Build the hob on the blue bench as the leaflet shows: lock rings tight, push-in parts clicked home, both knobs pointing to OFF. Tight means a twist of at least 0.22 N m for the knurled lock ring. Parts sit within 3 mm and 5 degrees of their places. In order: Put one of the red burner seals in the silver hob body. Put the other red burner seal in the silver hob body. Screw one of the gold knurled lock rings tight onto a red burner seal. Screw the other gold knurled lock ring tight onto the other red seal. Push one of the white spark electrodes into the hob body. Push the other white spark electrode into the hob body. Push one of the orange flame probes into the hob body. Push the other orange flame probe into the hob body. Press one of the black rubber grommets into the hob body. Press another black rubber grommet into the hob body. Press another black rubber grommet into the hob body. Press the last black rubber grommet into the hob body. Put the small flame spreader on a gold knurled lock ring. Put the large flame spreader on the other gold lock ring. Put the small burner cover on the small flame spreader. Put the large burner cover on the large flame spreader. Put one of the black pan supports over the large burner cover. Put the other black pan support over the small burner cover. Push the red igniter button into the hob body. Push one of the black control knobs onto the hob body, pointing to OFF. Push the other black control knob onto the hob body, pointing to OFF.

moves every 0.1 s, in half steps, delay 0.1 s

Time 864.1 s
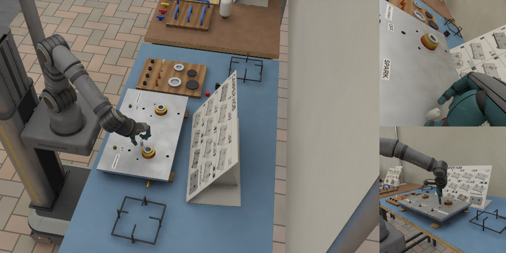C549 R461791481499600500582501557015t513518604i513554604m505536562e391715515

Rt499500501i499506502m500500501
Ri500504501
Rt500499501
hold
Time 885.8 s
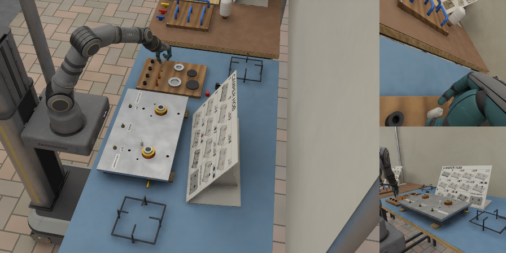C549 R477803610500600500582500557015t513520605i513559606m506536562e411723537

R500498497
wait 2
Rt500503499i501497499
R501500498t500507499i501493499m500500499
Rt500505500i500495500m499500500
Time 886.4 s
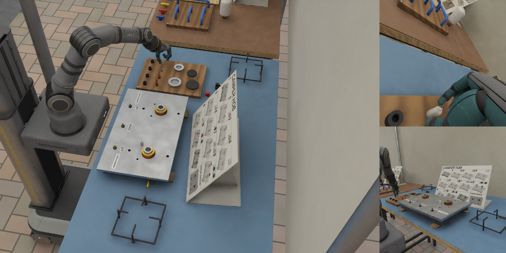C549 R477803610500600500582500557013t513521604i513557605m506536562e411723537

hold
Rt500503500i500497500
Rt499504500i500495500m500500501
Rt499504500i500495500
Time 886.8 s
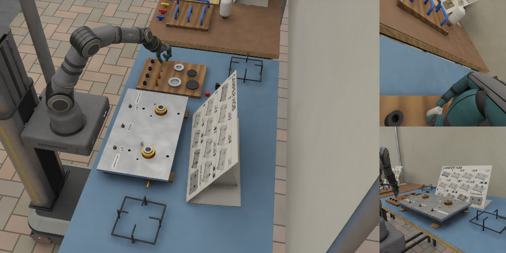C549 R477803610500600500582500557006t513526604i513552605m505536562e412723537

Rt500504500i501495500
Rt500501499i500498499
Rt501505498i501495498m500500499
Rt501510497i501491497m500500497
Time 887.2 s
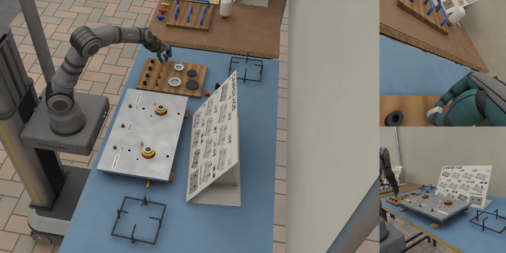C549 R477803610500600500582500557003t513528605i513549605m505536563e412723537

Rt501511497i501490497
Rm500500497
Rt501511497m500500497
Ri502490496
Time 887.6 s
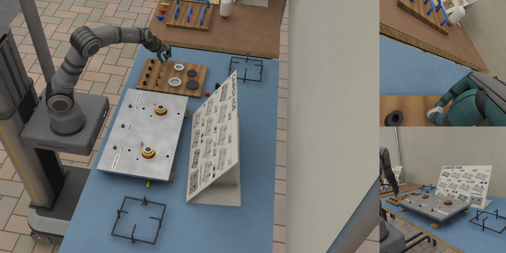C549 R477803610500600500582500557001t513529604i513549605m505537559e412723537

Rm500500497
hold
hold
Rm500500498
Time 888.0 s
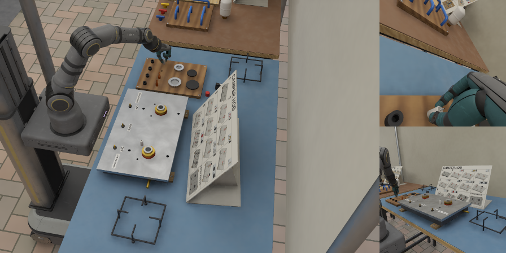C549 R477803610500600500582500557001t513529604i514549605m505537556e412723537

R500496497
R500492497
R500486497m500501498
R501480498
R500478500
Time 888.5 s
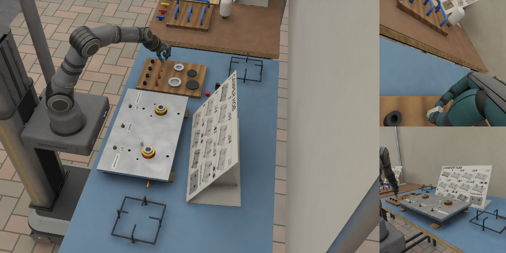C549 R477801610500600500582500557001t513529604i514549605m505538553e411723537

R500484500
hold
hold
hold
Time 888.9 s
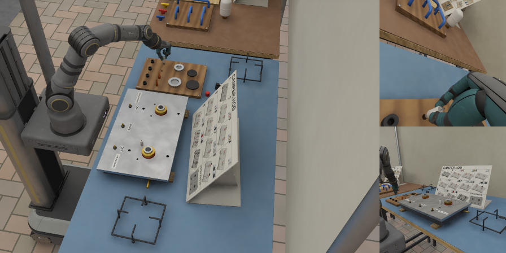C549 R477799610500600500582500557001t513529604i514549605m505538553e411722536

R500488497
R501474496500500503500
R501456486
R500446472
R499448448
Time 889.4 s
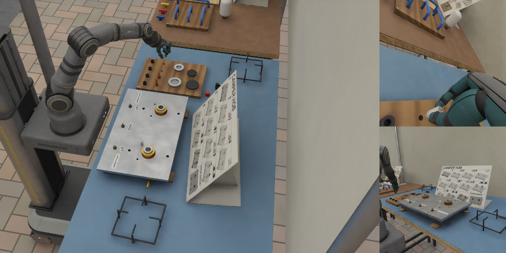C549 R477794609499600500582501557001t513529604i514549605m505538553e408721534

R499454429
R497460415
R496462414
R493468411
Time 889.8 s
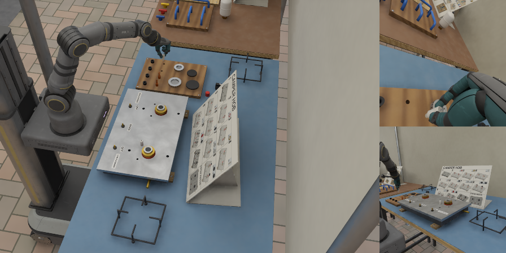C549 R476786596499600500582500557001t513529604i514548605m505538553e398716528

R493476411t502511497
R491486407
R489494406
R490500404
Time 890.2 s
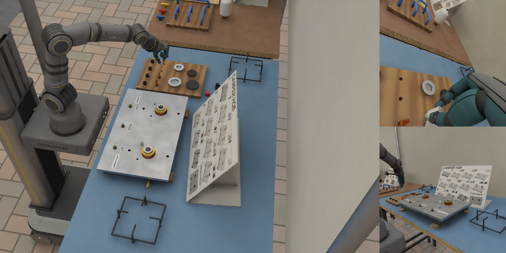C549 R475782580499600500582500557001t513529605i514549605m505538553e385714530

R492500408e457500524
R494500407
R494498407
R494498407
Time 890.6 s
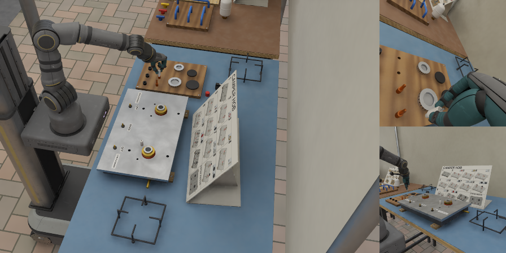C549 R473782563499600500582500557001t513529605i514549605m505538553e378714534

R495500408
R494502407
R492506406
R491512410
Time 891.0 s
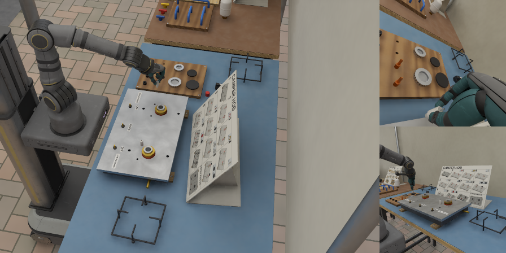C549 R472782546499600500582500557001t513529605i514549605m505538553e377714533

R494520422
R495528449
R497528475
R499520492
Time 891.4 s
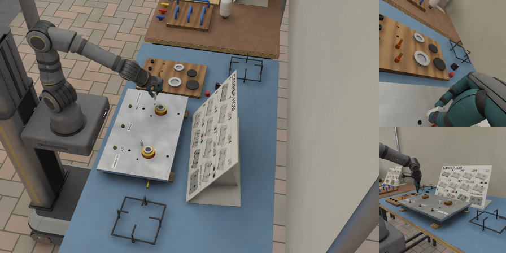C549 R470786534499600500582500557001t513529605i514549605m505538553e378714531

hold
hold
hold
hold
hold
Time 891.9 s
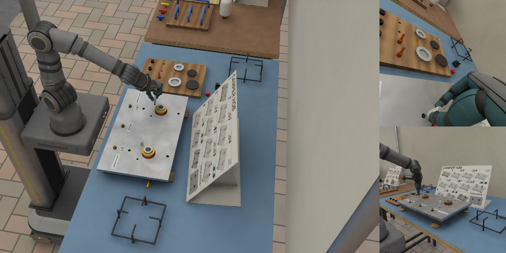C549 R470788533499600500582501557001t513529605i514549605m505538553e379714531

hold
R503500500
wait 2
Rt503511496i501491497
hold
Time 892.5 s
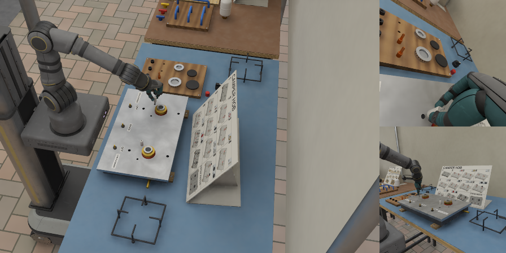C549 R470788534499600500582501557001t513529605i514549605m505538553e379714531

hold
R499502502
R496504502
R496504502498498499500t500510497
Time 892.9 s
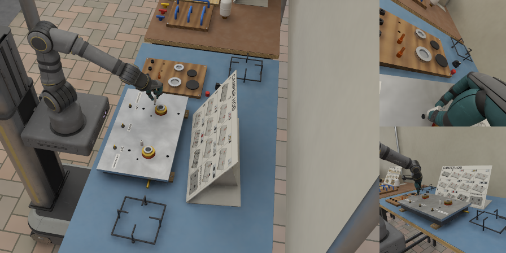C549 R470788534499600500582501557001t515530604i513549605m505538553e379714531

R497504500
R499506502
hold
R500504500
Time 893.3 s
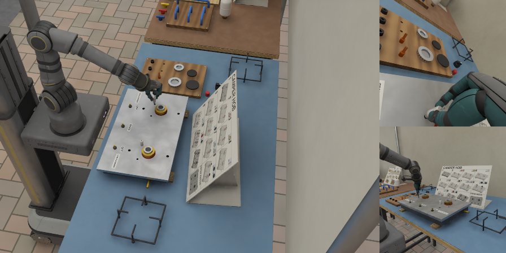C549 R470789534500600499581501558001t514530604i513549605m505538553e378714531

hold
hold
hold
Rt500512496i502488496
R501502498t500515494i503485494
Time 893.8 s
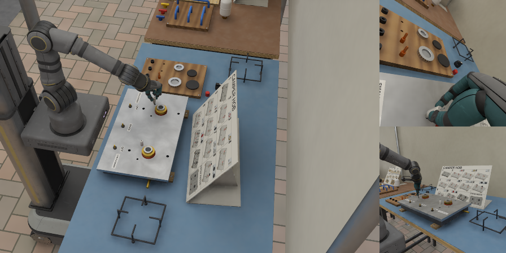C549 R470789534500600499581501558001t514530604i513549605m505538553e379714531

R501506498
R501508498t500516494i502484494
R501510498t501515494
R500510500
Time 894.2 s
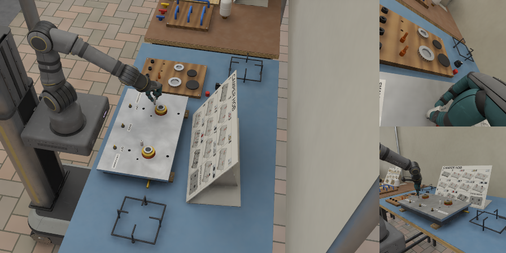C549 R470790534500600499582501558000t512531604i513549605m505538553e379714531

R498508499499500502500
hold
hold
R501508498
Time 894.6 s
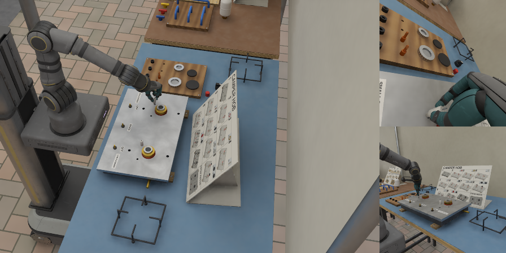C549 R470790534500600499582501558000t512531604i513549606m505538553e379714531

hold
hold
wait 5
R500506500
hold
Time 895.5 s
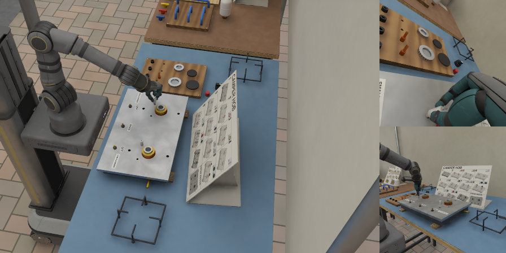C549 R470790534500600499582501558000t512531604i513549606m505538553e379714531

hold
R498508499
hold
hold
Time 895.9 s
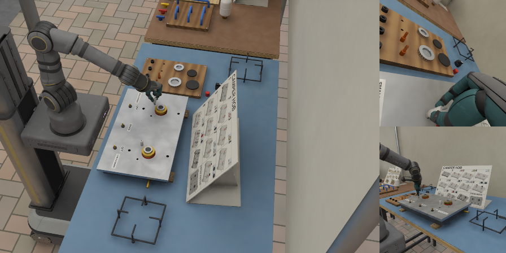C549 R470790534500600499582501558000t512531604i513549606m505538553e379714531

hold
R501506498
R501504498
R501502498498500499500t503514495i503483493
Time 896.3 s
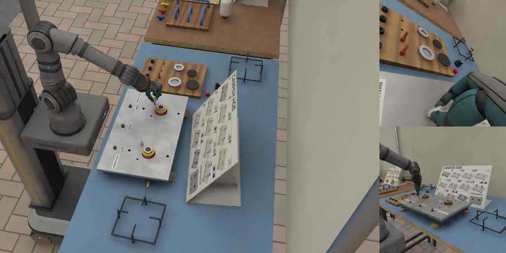C549 R470790534499600499582501558000t512531604i513549606m505538553e379714531

R500500497498500496500
R500500497499500494500
R500500497499500494500
R501502498
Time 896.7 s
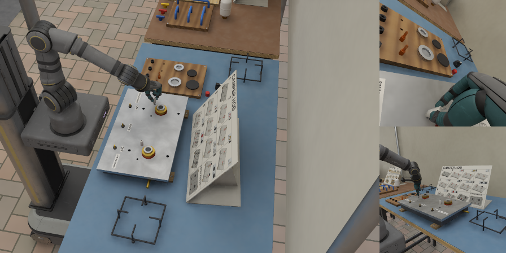C549 R470790534502600498582499558000t513531604i513549605m505538553e378714531

hold
hold
hold
R503500497
R503498497t502513495i503485494
